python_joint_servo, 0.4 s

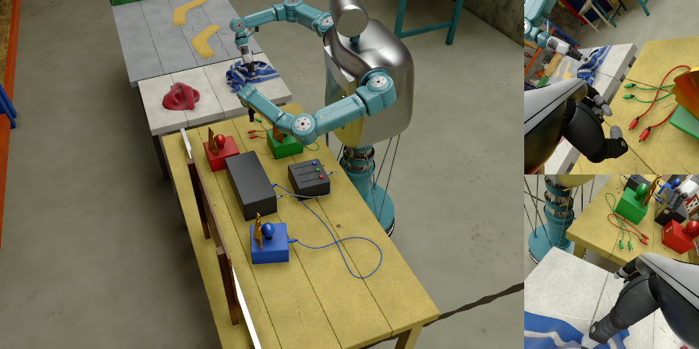R joints 72 80 -68 88 110 -88 -72, 387 -465 923, -20 -21 -96, 13 96 -24, 72, tips 15 -12 123, 15 105 124, 6 44 74. L joints 80 7 -72 74 91 -70 -48, 484 -86 928, 8 -3 -100, 29 96 0, 11, tips 18 -28 106, 18 -66 107, 6 -44 74. Torso joints 281. Base. Camera 788 1453 2159, -15 -69 -71, -96 26 -6
right.servo_j([1.259, 1.390, -1.185, 1.530, 1.922, -1.540, -1.256])
right.gripper.move(0.072)
right.move_thumb(0.015, -0.012, 0.123)
right.move_index(0.015, 0.105, 0.124)
right.move_middle(0.006, 0.044, 0.074)
left.servo_j([1.389, 0.114, -1.256, 1.290, 1.583, -1.217, -0.845])
left.gripper.move(0.011)
left.move_thumb(0.018, -0.028, 0.106)
left.move_index(0.018, -0.066, 0.107)
left.move_middle(0.006, -0.044, 0.074)
torso.move(0.281)
base.move(0.000, 0.000, 0.000)

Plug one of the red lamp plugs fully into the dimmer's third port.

right.move_index(0.015, 0.105, 0.123)
left.servo_j([1.306, 0.066, -1.280, 1.172, 1.559, -1.173, -0.950])
left.move_thumb(0.017, -0.028, 0.107)
left.move_index(0.017, -0.066, 0.108)
left.move_middle(0.006, -0.043, 0.074)
